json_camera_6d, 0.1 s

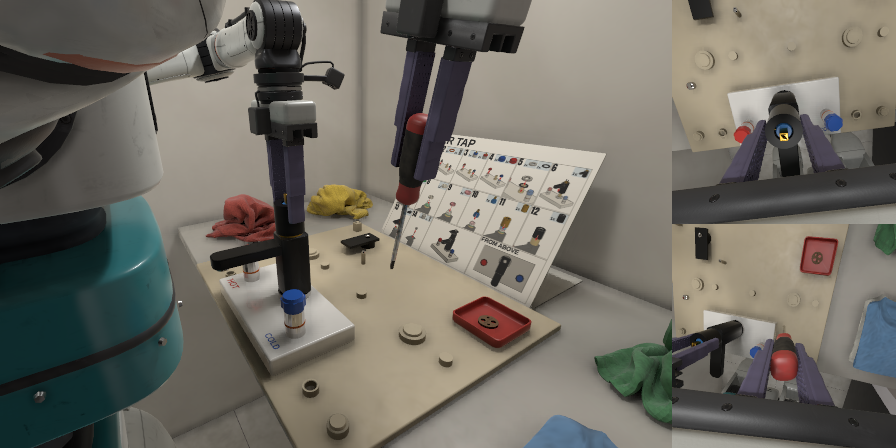R 87 -69 391, -9 85 52, 52 49 -70, 29. L -76 -23 566, 2 93 37, 53 30 -79, 47. Base. Camera 382, -2 -93 -36
{"right": {"position": [0.087, -0.069, 0.391], "rotation": [0.848, -0.206, 0.488, 0.521, 0.490, -0.699], "gripper": 0.029}, "left": {"position": [-0.076, -0.023, 0.566], "rotation": [0.848, -0.210, 0.487, 0.530, 0.302, -0.792], "gripper": 0.047}, "base": [0.000, 0.000, 0.000]}

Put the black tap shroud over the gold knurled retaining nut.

{"right": {"position": [0.087, -0.070, 0.391], "rotation": [0.848, -0.207, 0.488, 0.521, 0.490, -0.698], "gripper": 0.000}, "left": {"position": [-0.077, -0.021, 0.566], "rotation": [0.848, -0.209, 0.487, 0.530, 0.301, -0.793], "gripper": 0.037}, "base": [0.000, 0.000, 0.000]}
